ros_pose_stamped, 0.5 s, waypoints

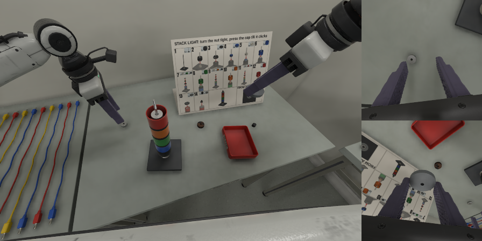R 442 -244 237, 34 27 -90, -61 79 0, 48. L 490 193 107, 3 -13 -99, -92 -39 2, 56. Base. Head -5 52. Camera 145 -7 486, 61 -5 -79, -9 -100 0
right_pose: {position: {x: 0.4416, y: -0.2440, z: 0.2365}, orientation: {x: -0.316, y: 0.922, z: 0.073, w: 0.212}}
right_gripper: {position: 0.0481}
left_pose: {position: {x: 0.4900, y: 0.1927, z: 0.1074}, orientation: {x: 0.832, y: -0.550, z: 0.049, w: 0.043}}
left_gripper: {position: 0.0564}
base: {forward: 0.0000, left: 0.0000, turn_left: 0.000}
head: {pan: -0.089, tilt: 0.909}

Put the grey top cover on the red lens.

right_pose: {position: {x: 0.4194, y: -0.1655, z: 0.2798}, orientation: {x: -0.415, y: 0.882, z: 0.099, w: 0.200}}
right_gripper: {position: 0.0445}
left_pose: {position: {x: 0.5099, y: 0.2040, z: 0.0477}, orientation: {x: 0.842, y: -0.539, z: 0.006, w: 0.007}}
left_gripper: {position: 0.0484}
head: {pan: -0.087, tilt: 0.909}
